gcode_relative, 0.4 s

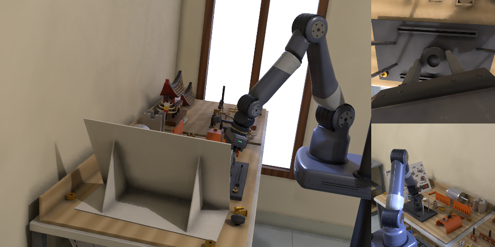R 438 232 72, 28 10 -96, 34 -94 1, 56. Base. Camera 321 1685 634, 18 -94 -28, -97 -21 9

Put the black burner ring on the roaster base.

G91 G1 X0.6 Y0.9 Z-1.3 A0.0 B0.0 C0.0 S47.0
